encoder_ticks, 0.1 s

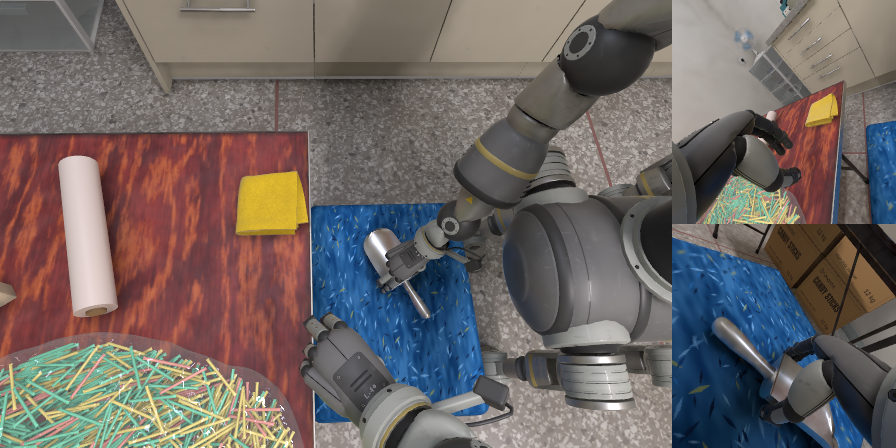R joints 43 2 -86 28 -38 -13 96, 460 -19 382, -6 -3 -100, 88 48 -7, 68, tips 13 6 104, 20 89 105, 5 83 106, -8 34 47, -18 36 43. L joints 39 39 -32 99 64 -44 -29, 621 141 734, 17 -19 -97, -62 74 -26, 24, tips 12 -21 104, 20 -58 105, 5 -58 105, -8 -34 55, -18 -33 50. Torso joints 172. Camera 642 172 1194, -5 -36 -93, -100 4 4
2542,2074,1075,2371,1611,1901,3146,68,13,6,104,20,89,105,5,83,106,-8,34,47,-18,36,43,2492,2490,1688,3171,2772,1549,1713,24,12,-21,104,20,-58,105,5,-58,105,-8,-34,55,-18,-33,50,172

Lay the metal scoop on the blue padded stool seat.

2542,2074,1074,2371,1611,1900,3145,81,13,-12,103,20,89,105,5,91,105,-8,34,51,-18,34,46,2492,2490,1688,3171,2773,1549,1713,24,12,-21,104,20,-58,105,5,-58,105,-8,-34,56,-18,-33,50,172
